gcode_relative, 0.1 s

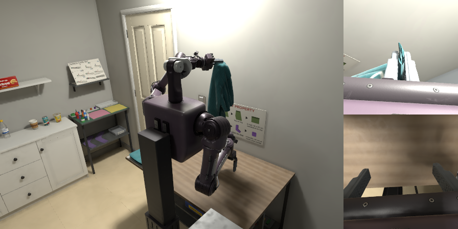R 361 -102 231, 0 0 -100, 0 -100 0, 110. L 575 93 834, 90 -42 -8, -21 -61 76, 9. Base. Camera -675 -740 1100, 63 67 -39, 71 -70 -7

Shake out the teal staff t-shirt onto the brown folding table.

T1 G91 G1 X-0.2 Y-0.8 Z0.0
T2 G91 G1 X-0.3 Y-1.1 Z-32.9 A0.0 B0.0 C0.0 S5.1
